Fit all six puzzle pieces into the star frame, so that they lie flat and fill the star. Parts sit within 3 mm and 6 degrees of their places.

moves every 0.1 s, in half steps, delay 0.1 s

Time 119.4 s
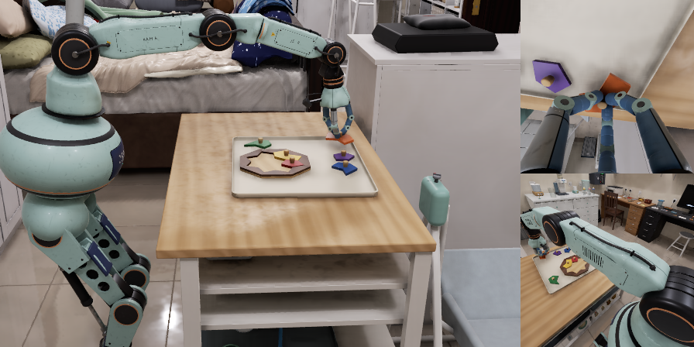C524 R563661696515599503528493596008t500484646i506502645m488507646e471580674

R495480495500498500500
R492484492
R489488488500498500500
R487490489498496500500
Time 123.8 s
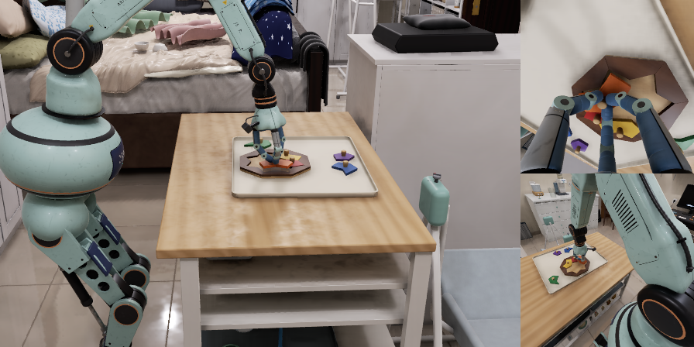C524 R511664645514599496467509594008t500484646i506503645m488507645e453531651

R500500500
hold
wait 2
R500500500500494502500
R501502498503490503500
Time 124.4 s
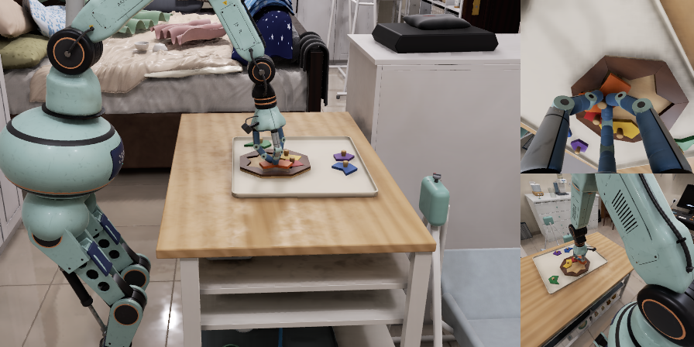C524 R511664645514599496467509594008t500484646i506503645m488507645e453531651

R501504498503488505500
R501504498501488506500
hold
hold
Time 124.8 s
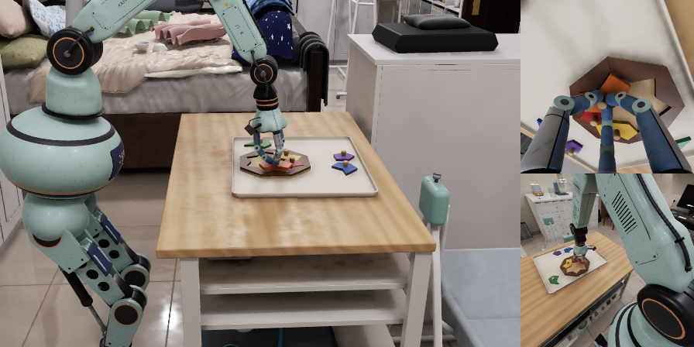C524 R511665645510599498459506591008t500484646i506503645m488507645e454532650

hold
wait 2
R498500500
hold
R498502500
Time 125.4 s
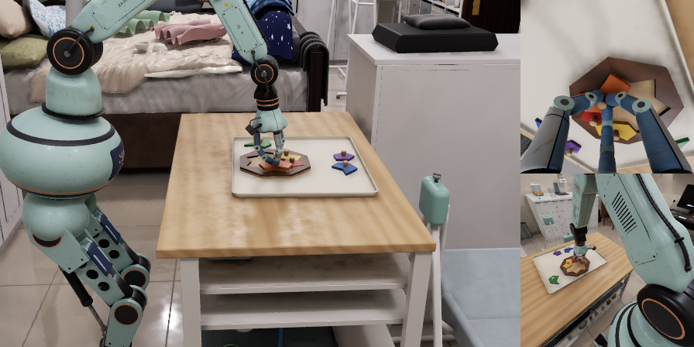C524 R511665645510599498459506591008t500484646i506503645m488507645e454532650

hold
R500502500
R500502500
R500502500
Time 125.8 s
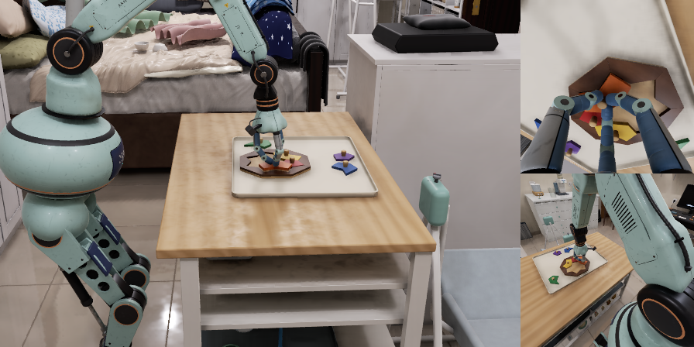C524 R511666645510599498459506591008t500484646i506503645m488507645e454532650

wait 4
R500502500
hold
R500504500
R500504500
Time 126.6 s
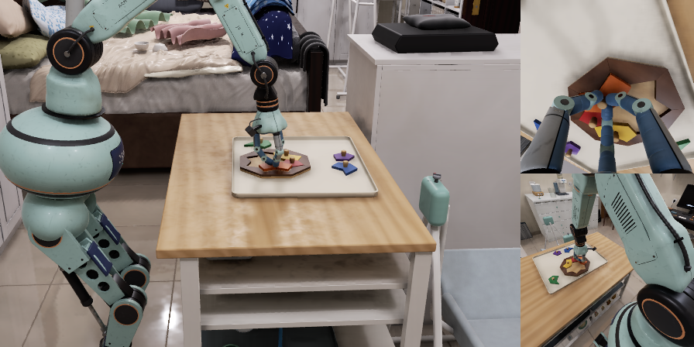C524 R511666645510599498459506591008t500484646i506503645m488507645e454533650

R500504500
R500504500
R500504498500498500500
hold
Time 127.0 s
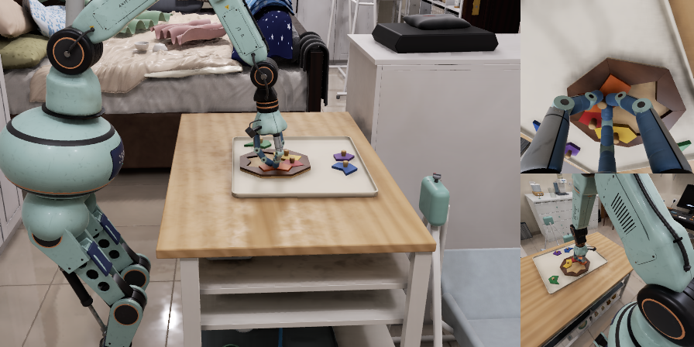C524 R511667645510599498459506591008t500484646i506503645m488507645e455533650

hold
hold
R500502500
hold
hold
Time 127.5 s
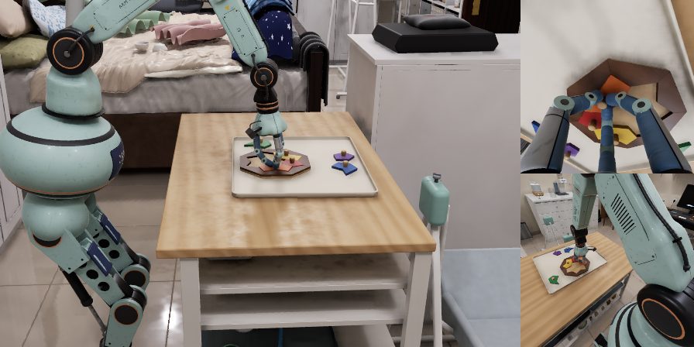C524 R511667645510599498458506591008t500484646i506503645m488507645e455534650

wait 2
Rt500506497i499500500m505494497
Rt500501500i499500500m501500500
R501500498t500498500i502501500m498501500
Rt500496500i504502500m496502500
